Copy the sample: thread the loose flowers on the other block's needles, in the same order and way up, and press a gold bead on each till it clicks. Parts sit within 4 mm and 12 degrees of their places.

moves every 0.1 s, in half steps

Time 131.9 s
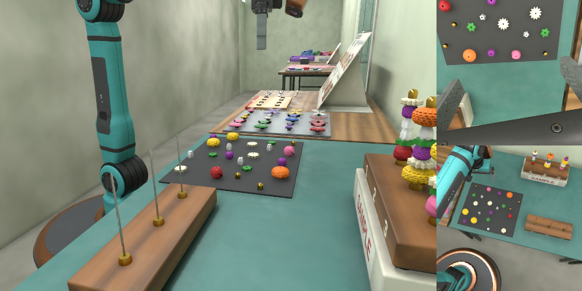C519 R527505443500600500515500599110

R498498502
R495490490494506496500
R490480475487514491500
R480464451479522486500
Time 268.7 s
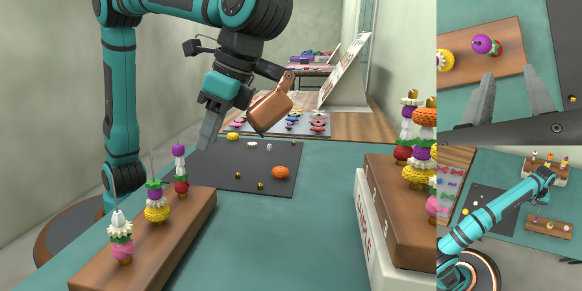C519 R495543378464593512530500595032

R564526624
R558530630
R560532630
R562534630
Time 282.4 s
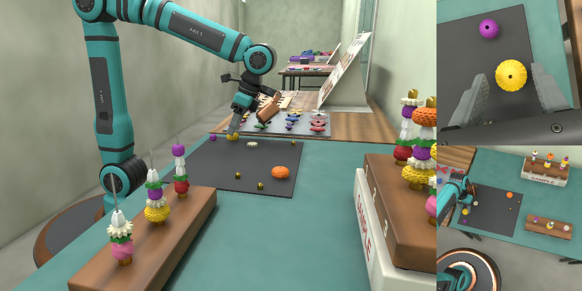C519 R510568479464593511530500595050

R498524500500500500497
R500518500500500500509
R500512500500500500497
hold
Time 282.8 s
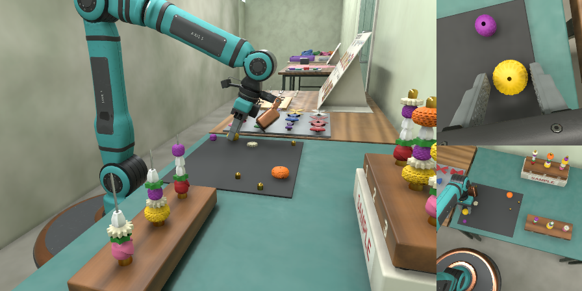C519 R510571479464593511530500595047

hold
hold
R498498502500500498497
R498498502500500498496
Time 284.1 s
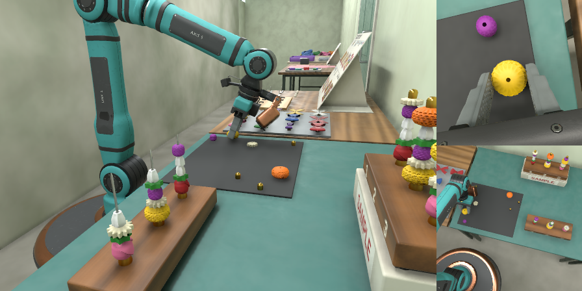C519 R510569479464593512530500595038

R486404447
R475416412
R469434384
R466450368
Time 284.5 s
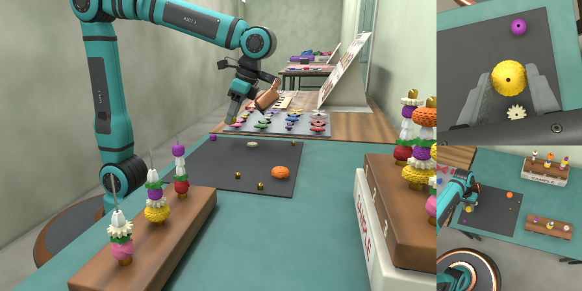C519 R507555468465593512531500595038

R464458362
R463458360
R463458358
R463460358
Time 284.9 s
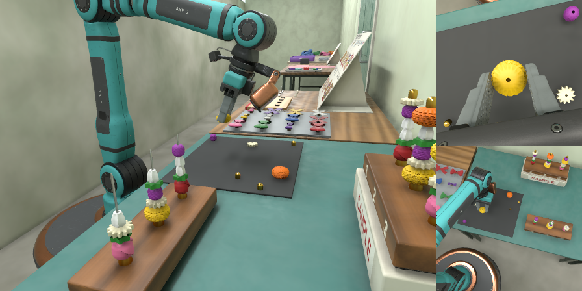C519 R502549446465593512531499595038

R463460358
R463460360
R463460360
R463460360
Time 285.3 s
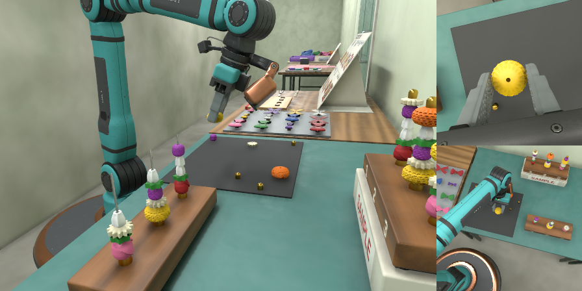C519 R496542423465593512531499595038

R463460358
R463460358
R463460360
R463462360
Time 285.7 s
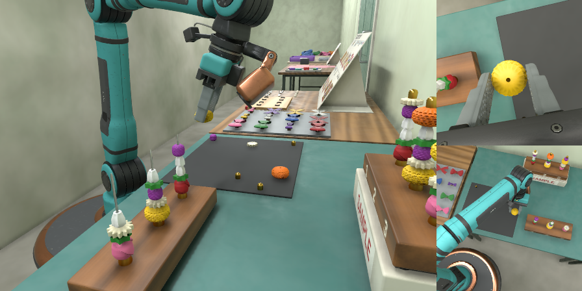C519 R491536401465593512531499595038

R463464360
R463468358
R463474356
R463482356
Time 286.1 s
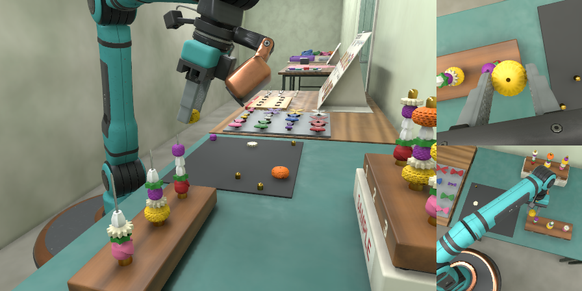C519 R486531378465593512531499595038

R461488357
R461494357
R463496356
R463498360
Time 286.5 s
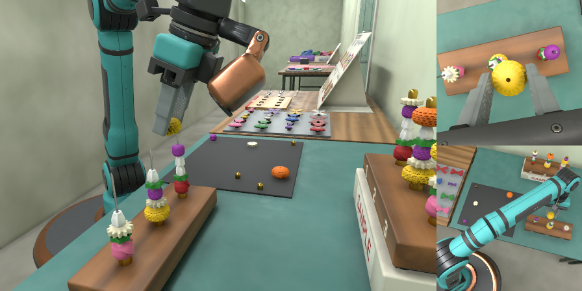C519 R480530355465593512531499595038

R466500366
R469500388
R475500414
R484498447
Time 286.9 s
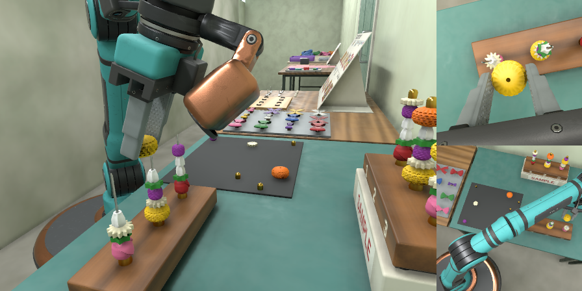C519 R475530335465593512531499595038

R490498473
R495496490498500500500
R498498498
hold
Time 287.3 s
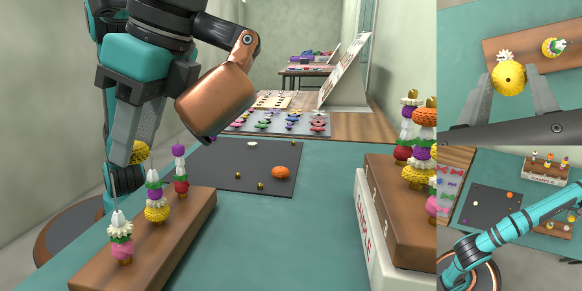C519 R474530332464593511531500595038

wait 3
R498496504
hold
hold
R484498501
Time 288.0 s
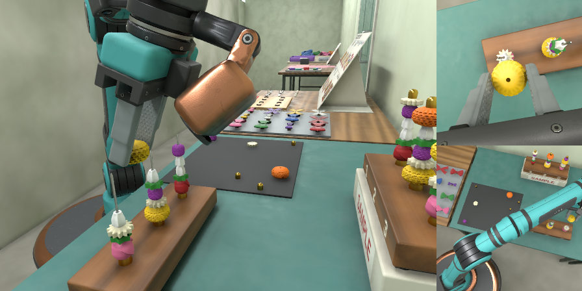C519 R474530332464593511531500595038

R470500500
R460504499
R462506499
R472506500
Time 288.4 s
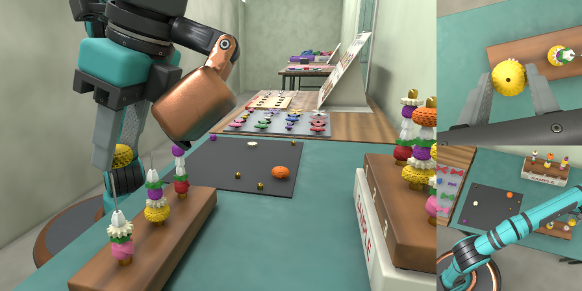C519 R469531331465593511531500595038

R484506501
R492508503
R496514502
R498522502
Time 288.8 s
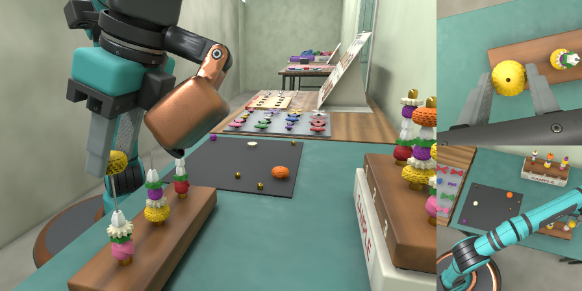C519 R468533331464593511531500595038

R498532502
R498546502
R498554502
R498552502
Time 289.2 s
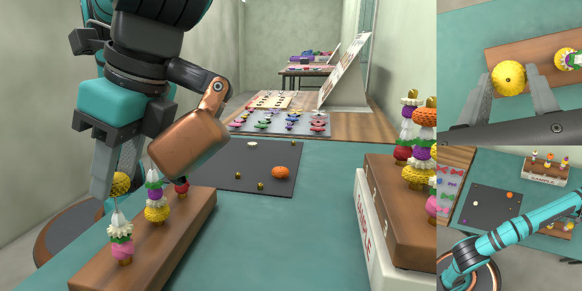C519 R468541331464593511531500595038

R498542502
R498526502
R498514502500500500512
hold
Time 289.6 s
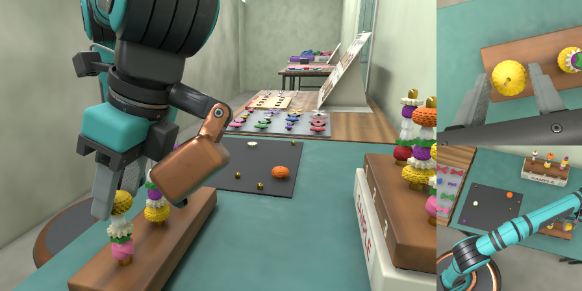C519 R468546331464593511531500595050

hold
hold
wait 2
R524490494
R552482492
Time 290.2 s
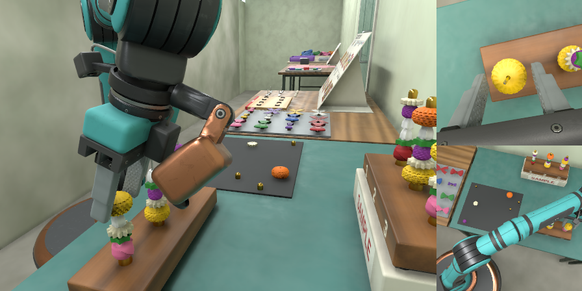C519 R469545331464593511531500595050

R579482514
R590488549
R579498590
R563506620500500500493
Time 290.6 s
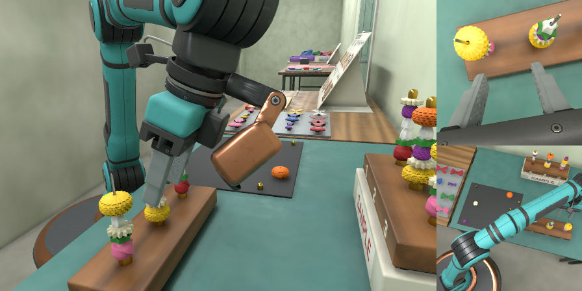C519 R483544338464593511531500595048

R550514635
R545518639
R545518641500500498500
R545520641
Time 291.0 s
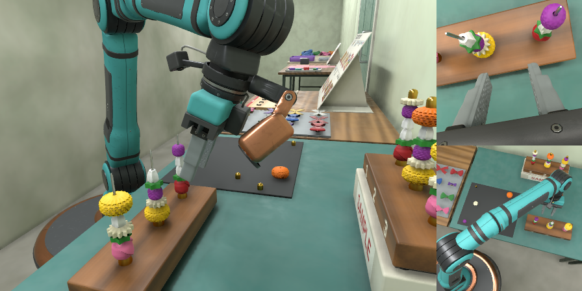C519 R490547360464593511530501595043

R543518641
R543518643
R543518643
R543518643
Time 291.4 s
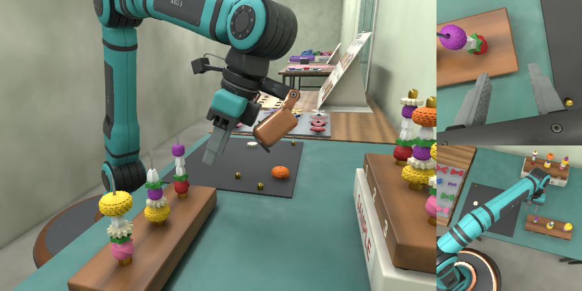C519 R497551383464593511530501595043

R543518641
R543518641
R545518641
R545520641
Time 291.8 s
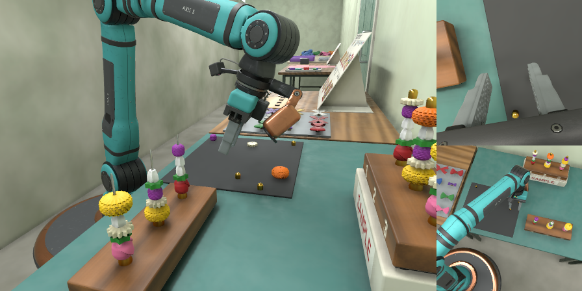C519 R504554405464593511530501595043

R545518641
R543520641
R543518643
R545518643
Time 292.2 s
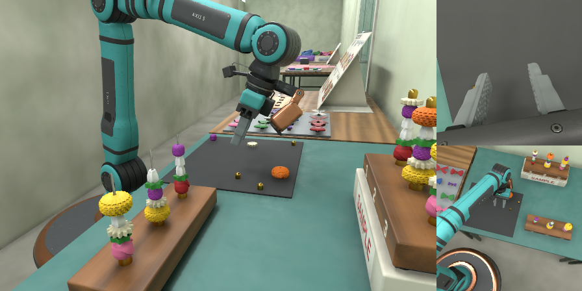C519 R510557425464593511530501595043

R545518643
R545518641
R542518637
R542518631
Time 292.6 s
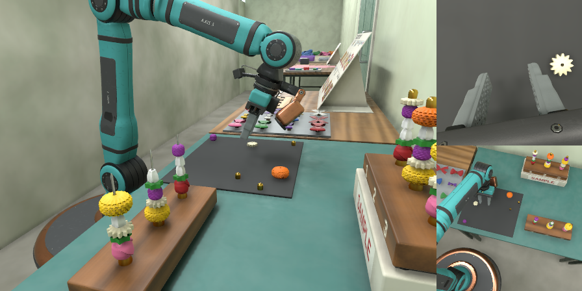C519 R518561449464593511530501595043

R535514612
R527510586
R516506555
R510502529
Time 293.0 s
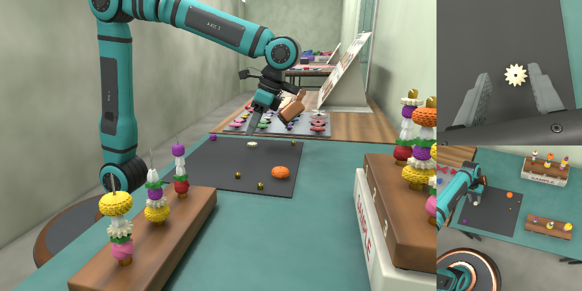C519 R522563463464593511530501595043

hold
hold
hold
hold
R498510500
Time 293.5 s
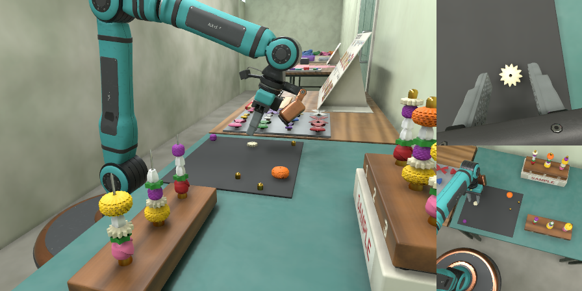C519 R523563464464593511530500595043

R496524498
R496536498
R498538500
R498534500
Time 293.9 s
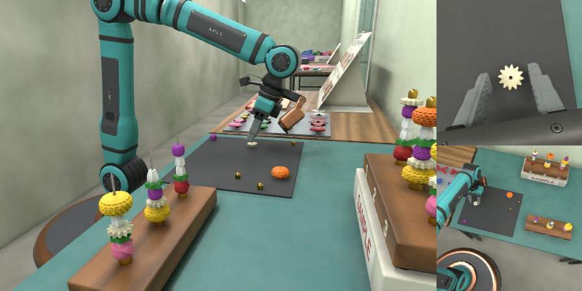C519 R523569463464593511530500595043

R498526502500500500497
R498518500500500500496
R498510500
R498506500500500500497
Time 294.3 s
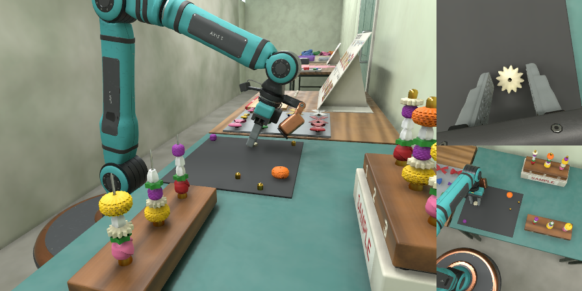C519 R523572463464593511530500595036

hold
R498500502500500500497
hold
R498498502500500500497
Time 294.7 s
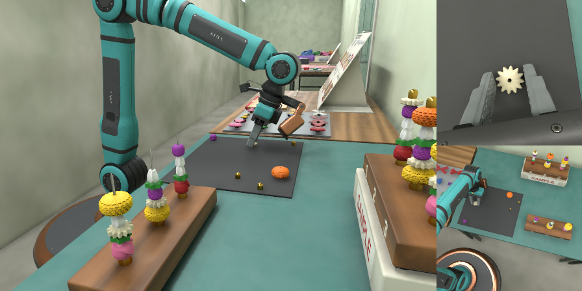C519 R523573463464593512530500595030

hold
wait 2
R498468500500500500497
R498438496
R488408475
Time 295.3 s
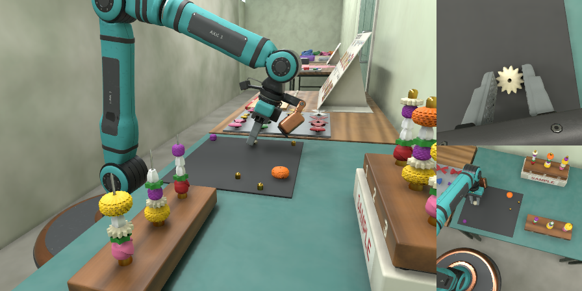C519 R523569463464593512530500595030

R476398448
R461410413
R452426389
R446440374
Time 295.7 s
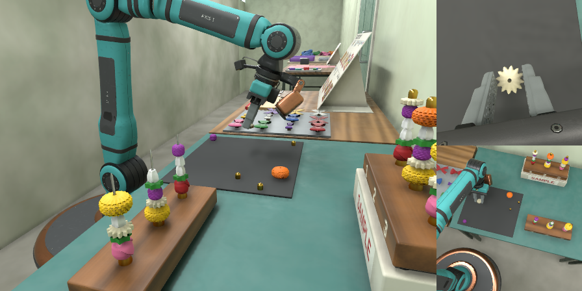C519 R518555452465593512531500595030

R444446368
R444448366498500500500
R442450364
R442448366
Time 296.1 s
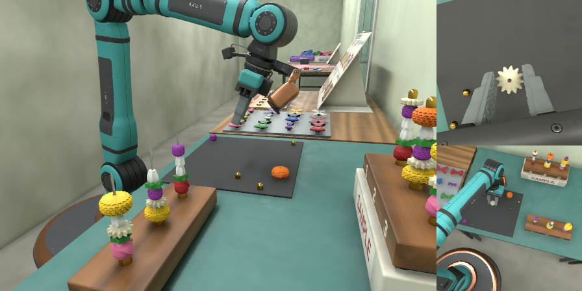C519 R510547431465593512531499595030

R442448364
R442448366
R442450366
R442452364
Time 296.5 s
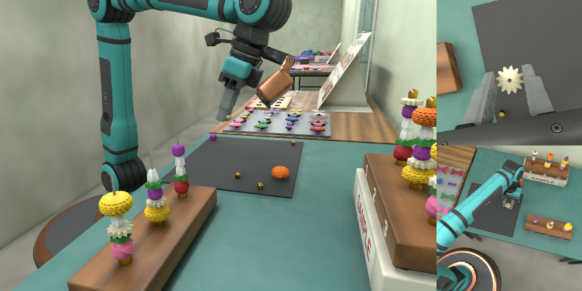C519 R501539409465593512531499595030

R442456364
R442464364
R444476370
R452486389
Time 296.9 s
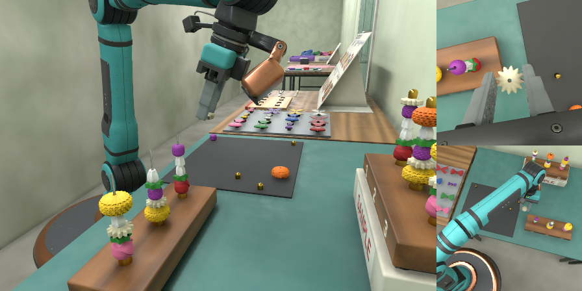C519 R493533390465593512531499595030

R461494415
R474496446
R486498471
hold
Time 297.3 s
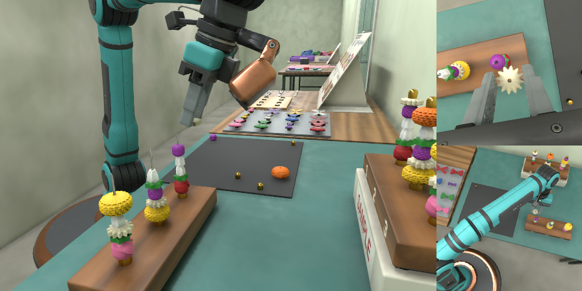C519 R487532376465593512531500595030

hold
hold
hold
R486500499
R474502496
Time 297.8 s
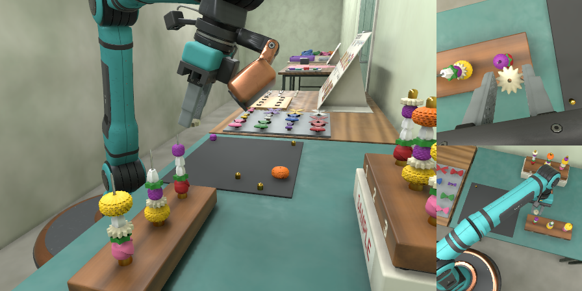C519 R487532376464593511531500595030

R463504495
R465504495
R476506496
R484508499
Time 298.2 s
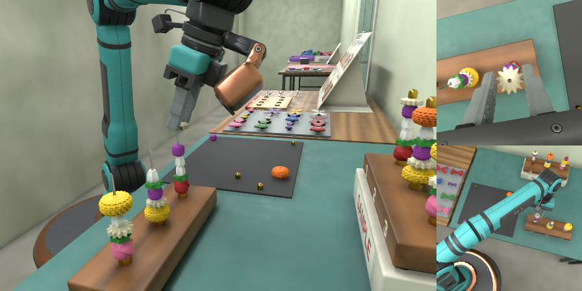C519 R482533374464593511531500595030

R492510501
R496512502
R498516502
R498520502
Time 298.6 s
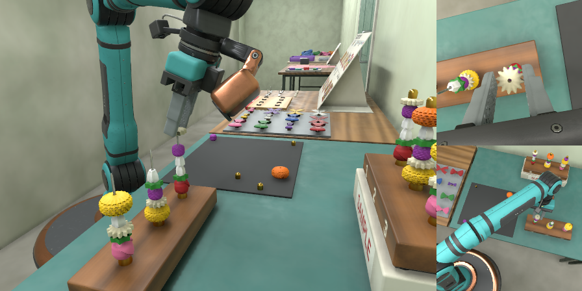C519 R481535374464593511531500595030

R498520502
R498518502
R498512502
R498506502500500500513
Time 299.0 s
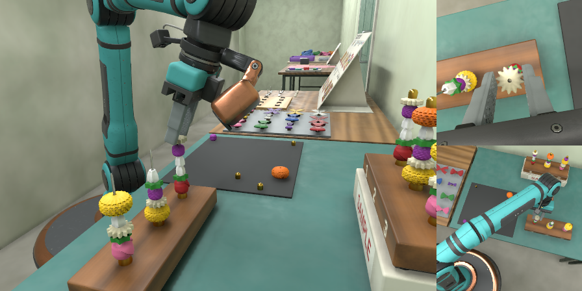C519 R481539374464593511531500595030

R498502502
hold
hold
hold
hold
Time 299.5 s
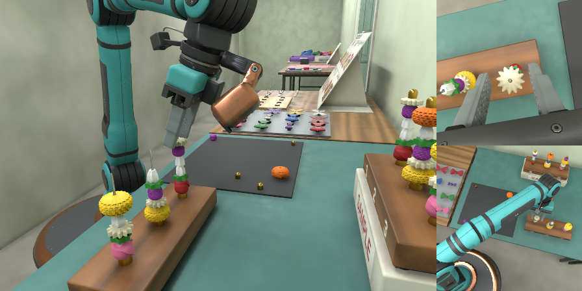C519 R481540374464593511531500595043

R526490496
R554486492
R587494505
R603510530
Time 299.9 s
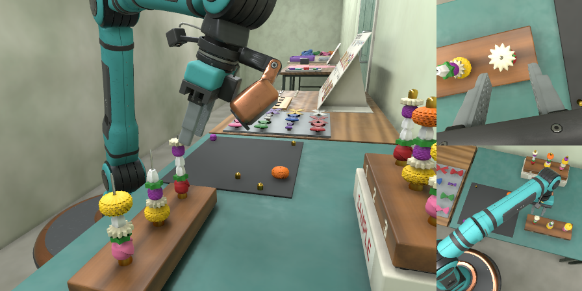C519 R490539374464593511531500595043

R601530565
R593546589500500500507
R588558600500496500500
R590562600500492498500
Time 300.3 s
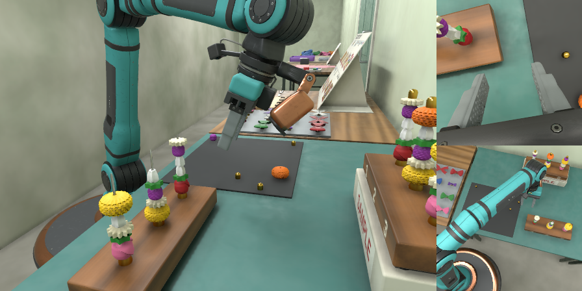C519 R505546387463592511530501595050

R595564593500490498500
R601564587500488498500
R602562581500488498500
R602560575500488498500
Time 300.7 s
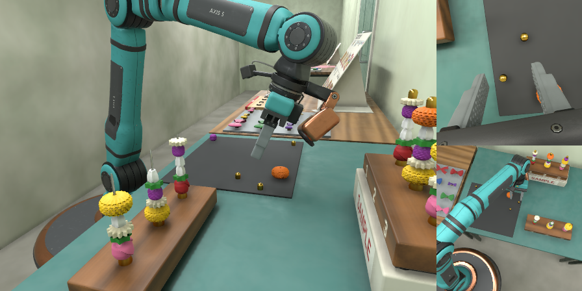C519 R521557400463593508523501597050

R585548562502488498500
R568536547502488498500
R542522531
hold
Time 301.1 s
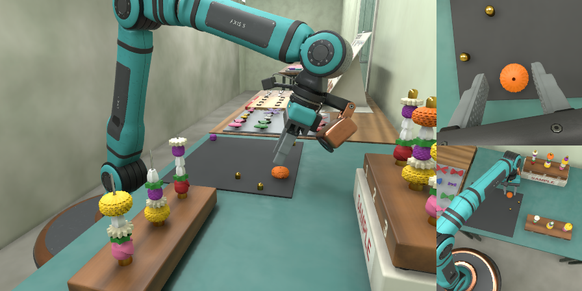C519 R532563407463593506517500599050

R509502507500498500500
hold
hold
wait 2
R498510500
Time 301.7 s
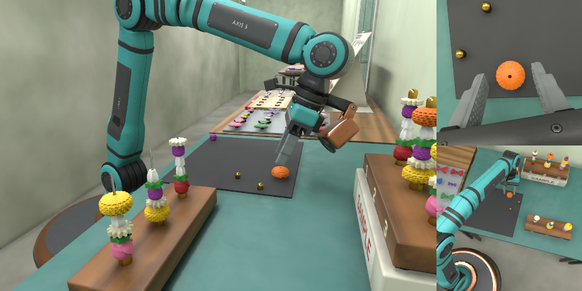C519 R533563408463593506517500599050

R500522500
R500532500
R500534500
R498530500
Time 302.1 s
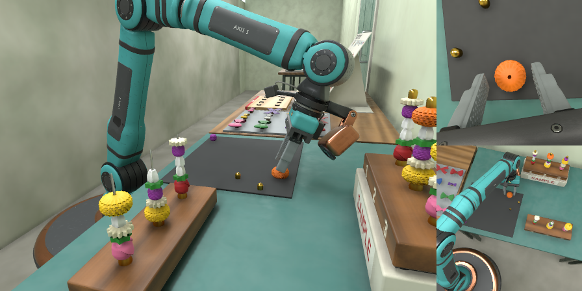C519 R533568407463593506517500599050

R498524502500500500497
R498516502500500498509
R498510502500500498497
hold
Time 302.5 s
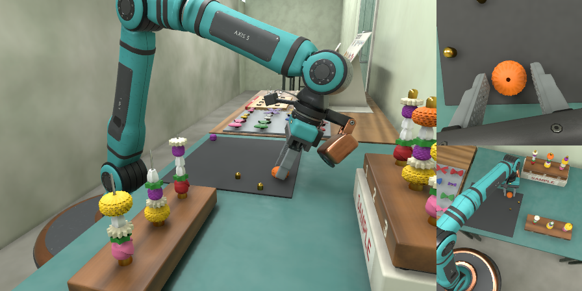C519 R533571407463593506517500599044

hold
hold
R500498502498500500497
R500498502498500500496
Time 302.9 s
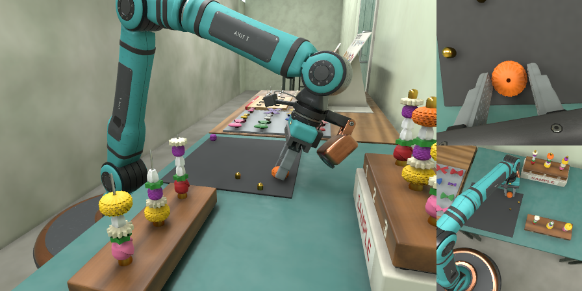C519 R533572407463593506517500599041

hold
R498498502500500500497
hold
hold
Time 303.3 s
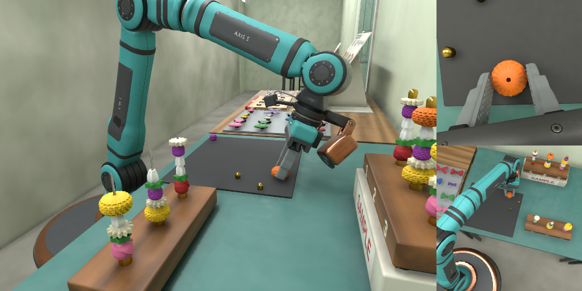C519 R533572407463593506517500599038

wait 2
R498470502500500500497
R496442498
R483410485500502500500
R466394469500506500500
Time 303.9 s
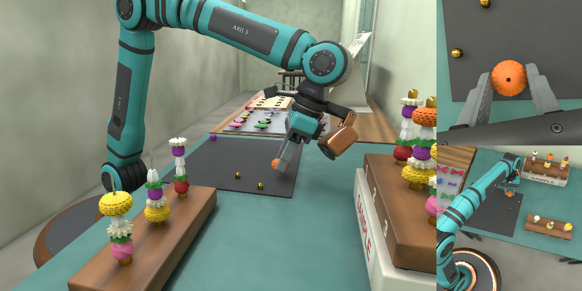C519 R532565407463593506517500599038

R444400446500508500500
R426412427500508500500
R413428414500506500500
R409434409500506502500
